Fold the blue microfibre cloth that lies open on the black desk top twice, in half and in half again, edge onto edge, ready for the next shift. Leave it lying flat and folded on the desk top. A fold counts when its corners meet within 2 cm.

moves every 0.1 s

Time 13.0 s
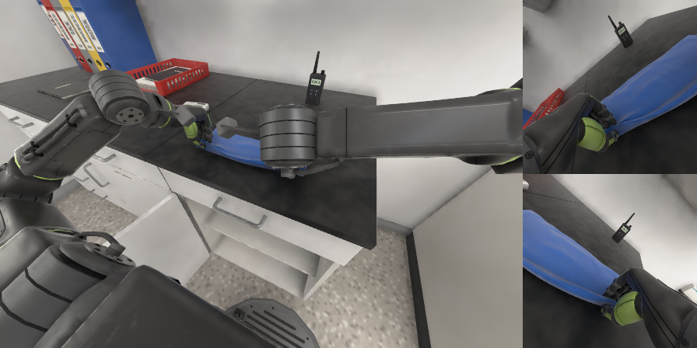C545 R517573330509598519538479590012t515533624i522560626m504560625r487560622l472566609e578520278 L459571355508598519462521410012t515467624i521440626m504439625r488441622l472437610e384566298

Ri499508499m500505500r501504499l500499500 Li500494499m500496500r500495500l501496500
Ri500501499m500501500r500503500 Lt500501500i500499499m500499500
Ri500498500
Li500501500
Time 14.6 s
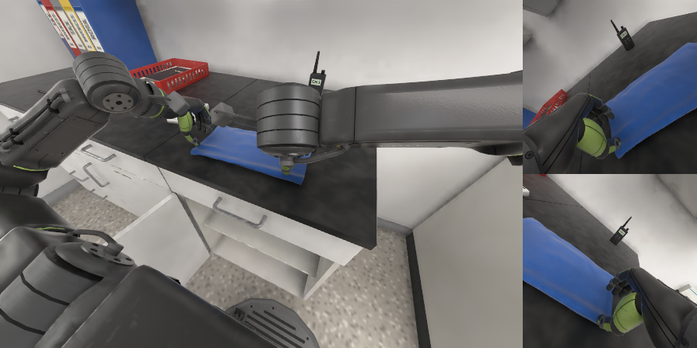C545 R519564325508598519537479590053t515512624i521582626m504579625r487581622l472583610e581516274 L461563351508598519463521410036t515478624i521428625m504427625r488427622l473426610e386559294

R508466494498496501500r500507500 L506473495500508501500
R517465496496493501500l500503500 L513477496499514502500
R527470497495492501500l500503500 L519483497499517503500
R535477495495492501500 L523488496499518502500
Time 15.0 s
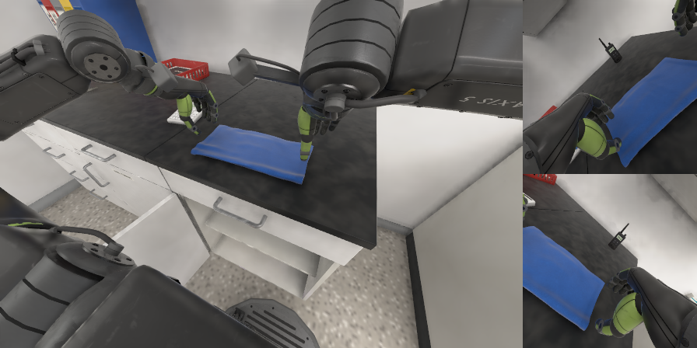C545 R525552326505599514529485595062t515508624i521585626m504585625r487586622l472588609e587513270 L465555352508598517444518419037t515479624i521427625m504427625r488426622l473425610e382539293

R539484495495491501500 L526491496499518502500
R541489495495491501500 L526493496499518502500
R542492495495492501500l500501499 L526495496499517502500
R541493495495492501500 L526495496499517501500
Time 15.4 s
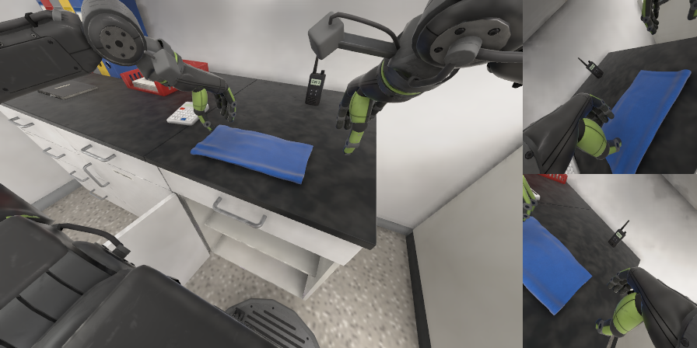C545 R542547324502600507516493598062t515508624i521585626m504585625r487586622l473588609e602517260 L476553350508599513424514437037t515480624i521427625m504427625r488426622l473425610e387524293

R540495495495492501500l500500499 L526496495499518501500
R538497495496492501500 L526497495499518502500
R530498495497494501500l500500501 L526497495499517502500
R520498497497496501500 L526497495499517502500
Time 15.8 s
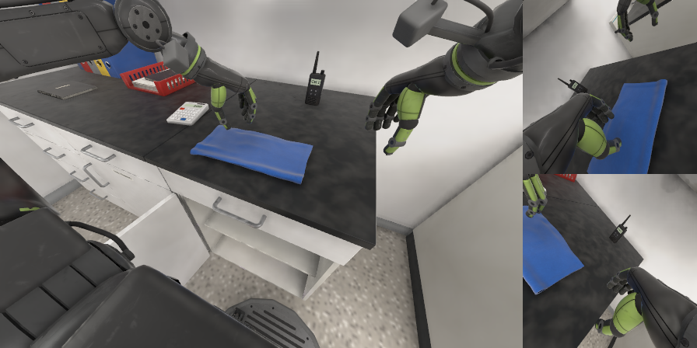C546 R554545321500600501506499600062t515508624i521585626m504585625r487586622l472589609e610522251 L485551347508599509409511459037t515480624i521427625m504427625r488426622l473425610e392516297

R509499498 L525498495499518502500
R503500499 L525498496499518502500
L525498495499517501500
L526498495498517502500
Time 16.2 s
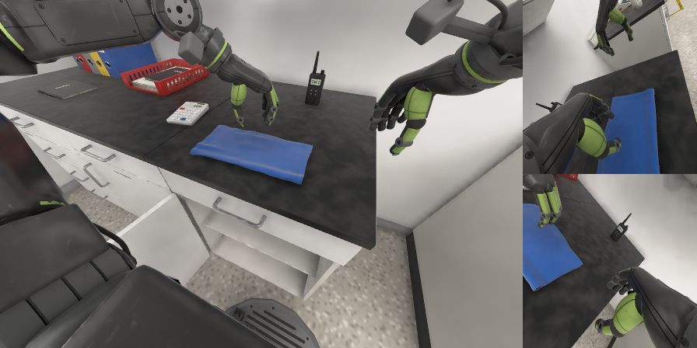C545 R558546322500600500505500600062t515508624i521585626m504585625r487586622l473588609e613524251 L498551346506600505401507485037t515480624i521427625m504427625r488426622l473425610e404512306

L526499495499518502500
L526499495499518502500
L526499495499517502500e527501520
L526499494499517502500e528506522
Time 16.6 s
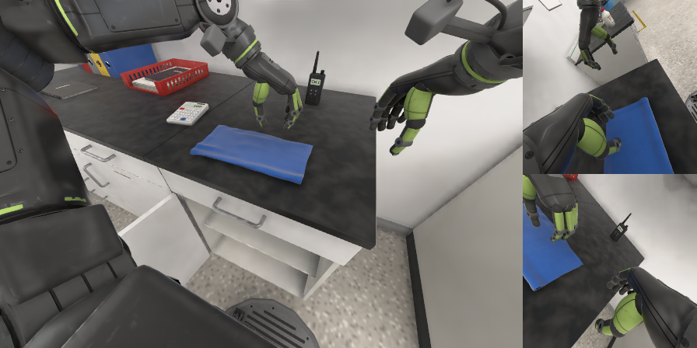C546 R553546320500600500506500600062t515508624i521585626m504585625r487586622l473588609e607523248 L505550342503600502401503512037t515480624i521427625m504427625r488426622l473425610e411510314

L526499494499517502500e530508522
L525499495499517502500e531508520
L522499495499515501500e529505515
L518499496499512501500e524503510
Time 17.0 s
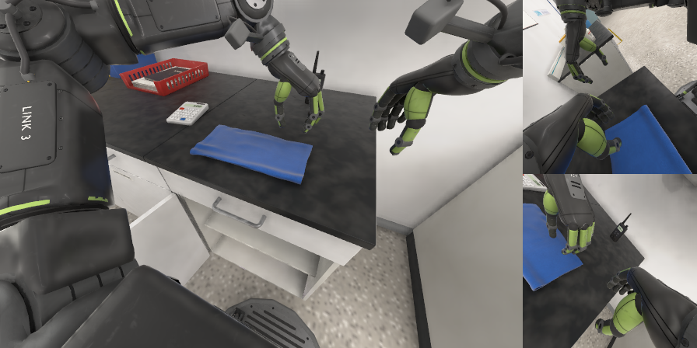C544 R557544319500600500505500600062t515508624i521585626m504585625r487586622l473588609e612521249 L519549340501600500406501535037t515480624i521427625m504427625r488426622l473425610e428511320

L510499497
L503499498500502500500
hold
hold
R500499499
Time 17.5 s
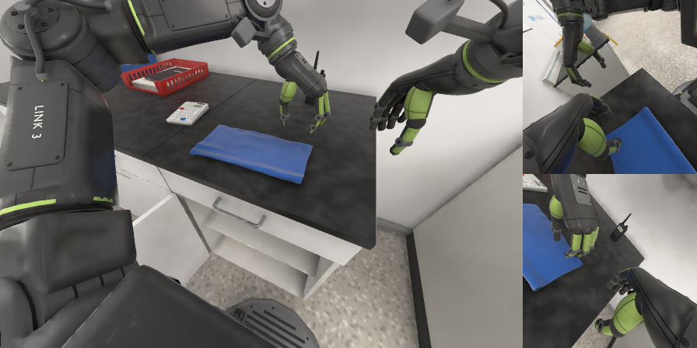C544 R557544319500600500505500600062t515508624i521585626m504585625r487586622l473588609e612521249 L521549339500600500408500538037t515480624i521427625m504427625r488426622l473425610e432511321

hold
L499500499
L498500499
hold
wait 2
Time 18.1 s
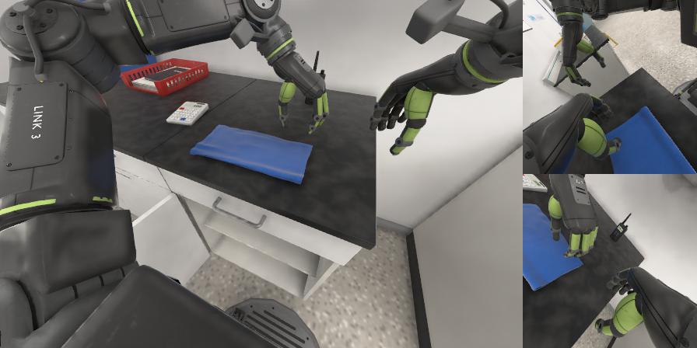C544 R557544319500600500505500600062t515508624i521585626m504585625r487586622l473588609e612521249 L520549339500600500408500538037t515480624i521427625m504427625r488426622l473425610e432511321

L505516494
L510533490
L509542491500499501500
L505543494
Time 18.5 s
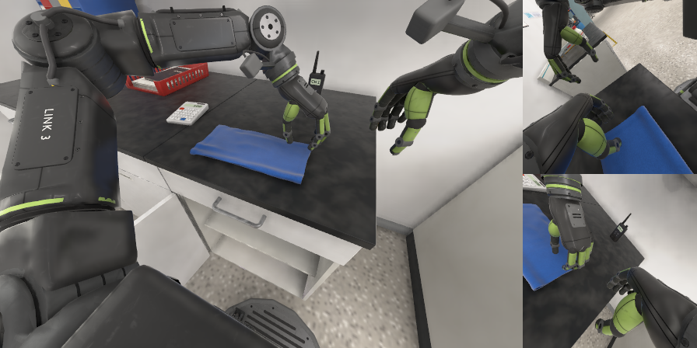C544 R557544319500600500505500600062t515508624i521585626m504585625r487586622l473588609e612521249 L523561337499600500407500538037t515480624i521427625m504427625r488426622l473425610e432514323

L501534496
L499523498
L500511499
hold
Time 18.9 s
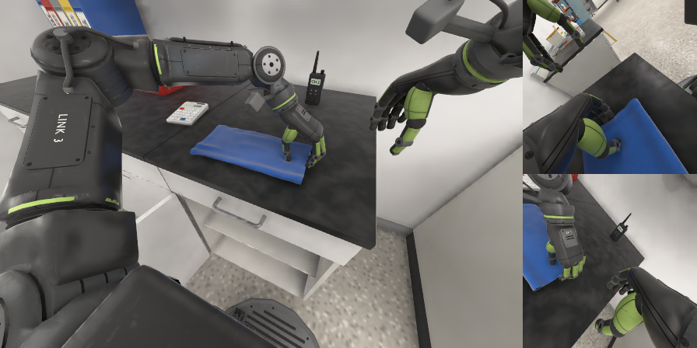C544 R557544319500600500505500600062t515508624i521585626m504585625r487586622l473588609e612521249 L524572336500600500407500537037t515479624i521427625m504427625r488426622l473425610e432518325

hold
hold
L499502499
Lt500495500i500504500m500505500r500506500l500503500
hold
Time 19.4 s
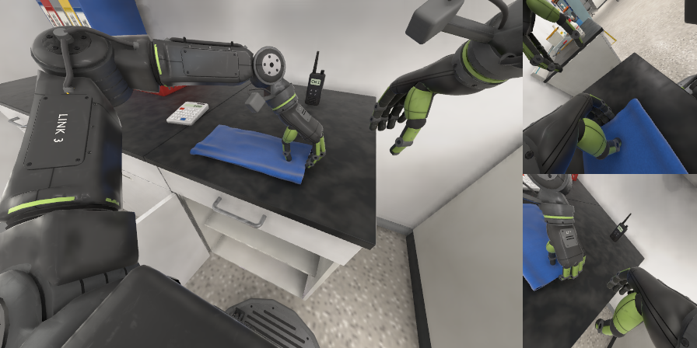C546 R556545318500600500505500600062t515508624i521585626m504585625r487586622l473588609e612522248 L523573335499600500407499537034t515479624i521429625m504430625r488429622l473426610e431519324

Li500504500m500505500r500506500l500504500
Lt500495500i500504500m500505500r500506500l500504500
L500502499i500504500m500505500r500506500l500505500
Lt500495500i500504500m500505500r500506500l500505500
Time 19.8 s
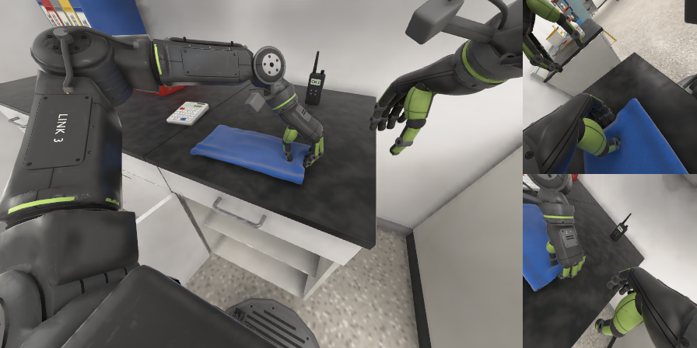C546 R556545318500600500505500600062t515508624i521585626m504585625r487586622l473588609e612522248 L523573335499600500407499537027t515477624i521434625m504435625r488436622l472431610e431519324

Lt500495500i500504500m500505500r500506500l500506500
Lt500494500i500504500m500505500r500506500l500506500
Lt500494500i500504500m500505500r500506500l500506500
Lt500493500i500504500m500505500r500506499l500506500
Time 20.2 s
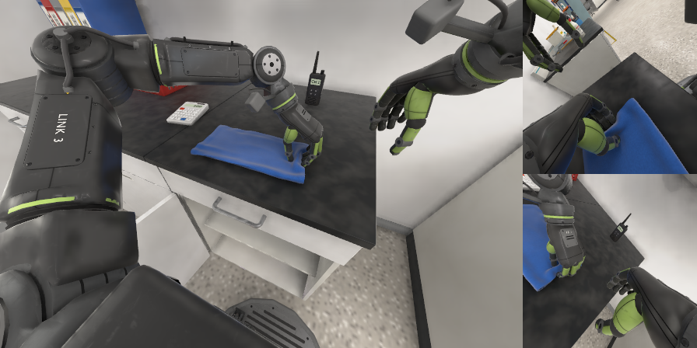C546 R556545318500600500505500600062t515508624i521585626m504585625r487586622l473588609e612522248 L523573335499600500407499537018t514474625i521439625m504442625r487444622l472439610e431519324

Lt501498499i500504500m500505500r500506499l500506500
Li500505500m500505500r500506500l500506499
Li500505500m500506499r500505500l500506499
L500502499i500505500m500506500r500505500l500506500
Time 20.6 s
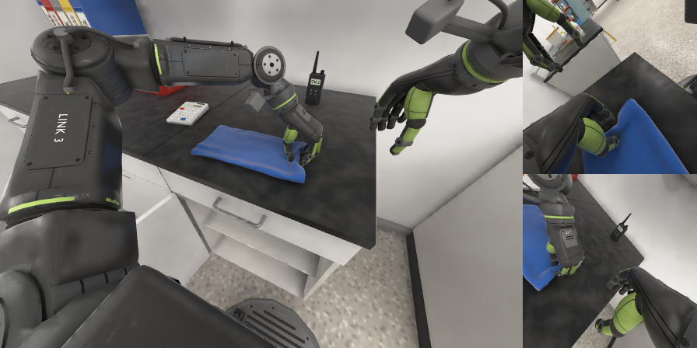C546 R556545318500600500505500600062t515508624i521585626m504585625r487586622l473588609e612522248 L523573335499600500407499537013t515474624i521444626m504448625r487451622l472447609e431519324

Li500505500m500506500
Li500506500m500505500l501504500
Lt500498500i500506499
Lt500496500i500505499
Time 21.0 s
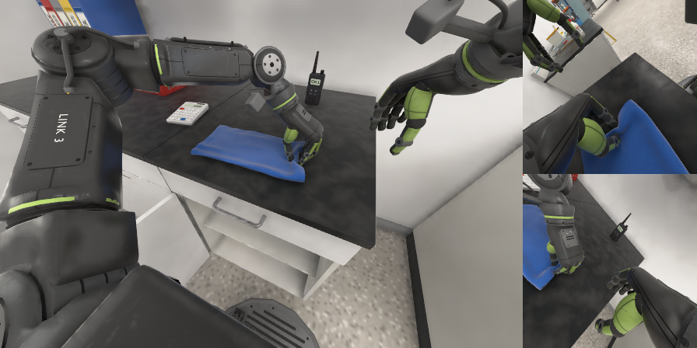C546 R556545318500600500505500600062t515508624i521585626m504585625r487586622l473588609e612522248 L523573335500600500407500537009t515475624i521449626m503451626r487453622l473451609e431519324

Lt501484497i499507497m501505497
Lt503473492i499513494m501508495
Lt504464487i498517492m501510494
hold
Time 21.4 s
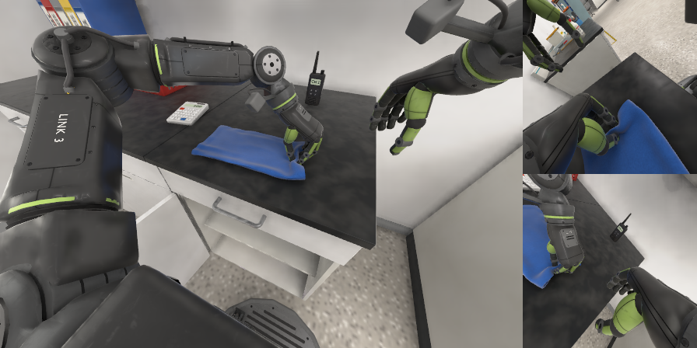C546 R556545318500600500505500600062t515508624i521585626m504585625r487586622l473588609e612522248 L523573335500600500407499537004t515470624i522450625m502452625r487453622l473452609e431519324

L499501499
L498495499t504467487i497518492
L496486500
L492473502t504467486i497520491
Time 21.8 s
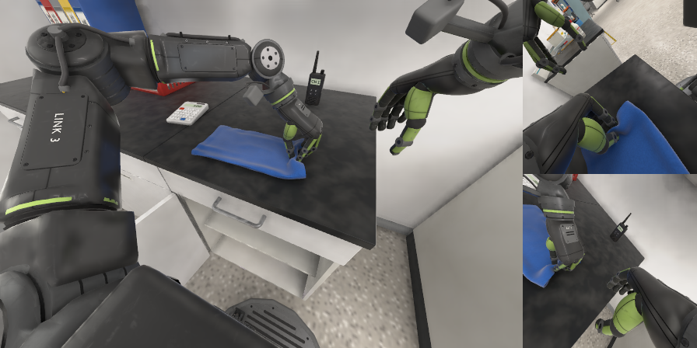C544 R557544319500600500505500600062t515508624i521585626m504585625r487586622l473588609e612521249 L522568337499600500407499538003t515469624i521450626m502452626r487453622l473452609e431517325

L486463504
L480460507
L475462509t504466486
L470466511
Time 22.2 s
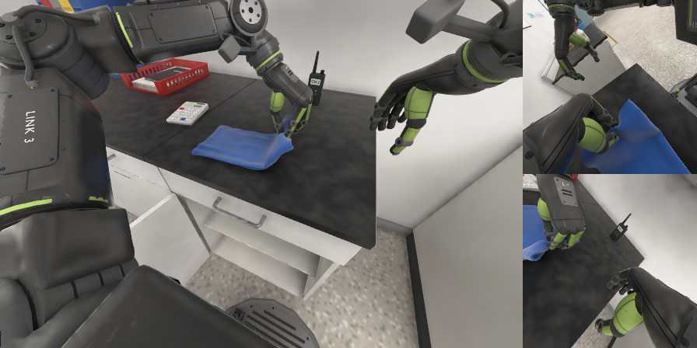C544 R557544319500600500505500600062t515508624i521585626m504585625r487586622l473588609e612521249 L513552340500600500407500537003t515469624i522450625m502452626r487453622l473452609e426514321

L466472513
L464479514
L465486513500500500500
L472492510
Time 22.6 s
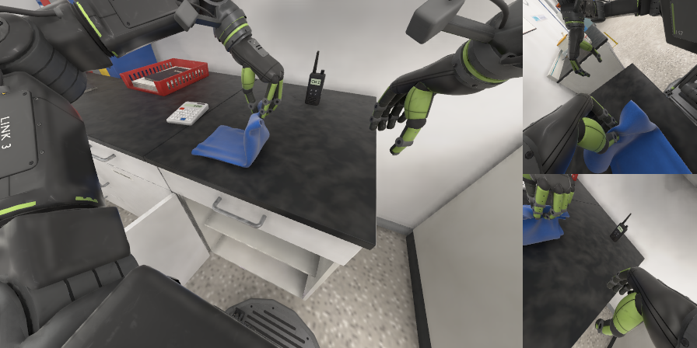C544 R557544319500600500505500600062t515508624i521585626m504585625r487586622l473588609e613521249 L498544346501600500407501537003t515469624i522450625m502452626r487453622l473452609e418514318

L480496507
L490498503
hold
hold
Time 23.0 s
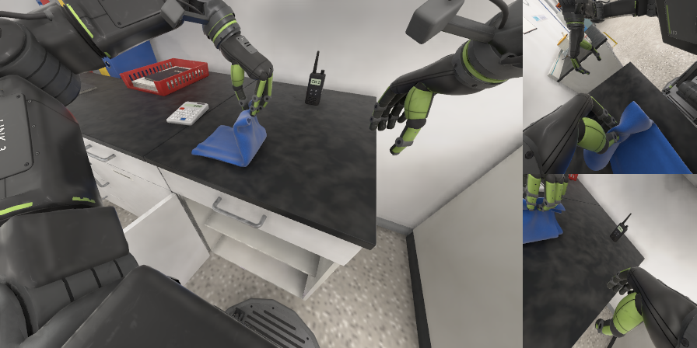C545 R559546322500600500504500600062t515508624i521585626m504585625r487586622l473588609e615523252 L495546350500600500407500537003t515469624i522450625m502452626r487453622l473452609e417517319

hold
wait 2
L501499498
hold
hold
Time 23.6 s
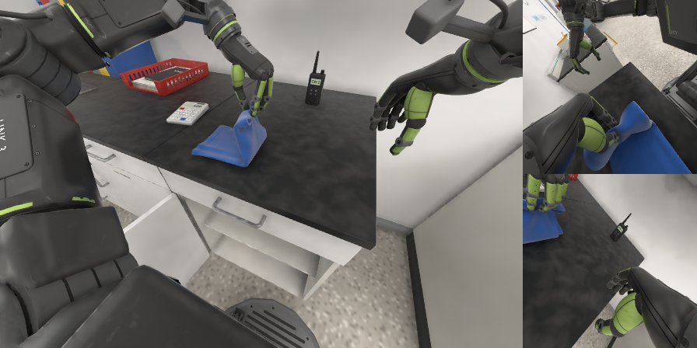C545 R558546322500600500504500600062t515508624i521585626m504585625r487586622l473588609e614523252 L495546350500600500407500536003t515469625i522450625m502452626r487453622l473452609e417517319

hold
L494499502
L486500505
L476504508
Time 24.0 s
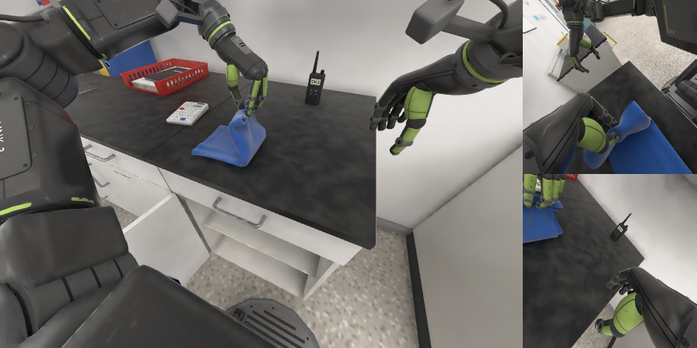C544 R557544319500600500505500600062t515508624i521585626m504585625r487586622l473588609e612521249 L490544349500600500407500537003t515469625i522450625m502452626r487453622l473452609e414516317

L470509511501500500500
L468516512
L469522511
L473526509
